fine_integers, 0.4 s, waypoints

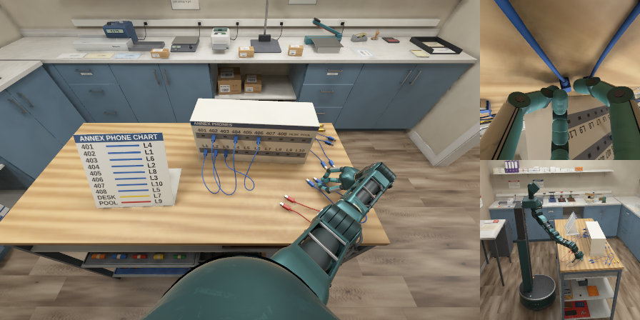R 558 -353 24, 47 55 -69, -19 83 53, 16, tips 0 -9 153, 25 15 152, 9 -5 134. Base. Head 0 50. Camera 107 0 688, 64 0 -77, 0 -100 0
55836,-35321,2426,-538,24906,7950,1609,0,-901,15312,2528,1459,15232,938,-542,13385,0,0,0,2,8723

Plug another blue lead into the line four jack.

55672,-35145,1764,-644,24926,7941,1588,0,-833,15287,2489,1444,15301,890,-521,13385,7,0,3,81,8717
